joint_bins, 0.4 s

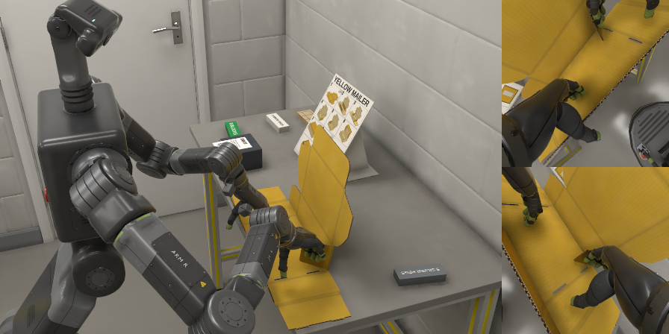R joints 41 48 -60 115 35 -61 36, 438 -144 850, 2 2 -100, 89 45 3, 79, tips 15 -1 124, 21 93 126, 4 94 125, -12 95 122, -28 96 107. L joints 30 22 -50 114 24 -95 40, 372 59 830, -24 7 -97, -93 29 25, 87, tips 15 4 124, 21 -97 125, 4 -98 125, -12 -98 121, -28 -97 106. Torso joints 328. Base. Camera 20 -1186 1802, 24 82 -51, 95 -30 -3

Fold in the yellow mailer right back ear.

130 115 127 113 121 139 122 212 128 128 128 128 128 128 128 128 128 128 128 128 128 128 128 128 128 128 128 128 128 128 239 128 128 128 128 128 128 129 129 127 128 128 128 128 128 128 128 128 128 128
